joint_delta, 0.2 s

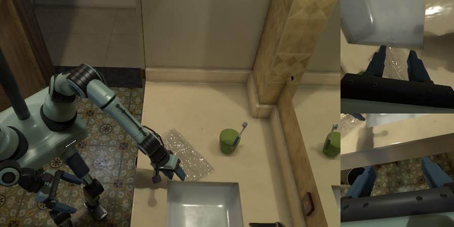R joints 65 47 98 136 80 -37 42, 347 -48 940, 54 54 -64, 71 -71 0, 94. L joints -32 40 -50 94 -9 24 118, 489 295 839, 35 29 -89, -81 -38 -44, 45. Torso joints 279. Camera 918 -159 1961, -46 45 -77, 69 73 1

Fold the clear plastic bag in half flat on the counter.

R501500500500500500499500 L413583392517527452641500
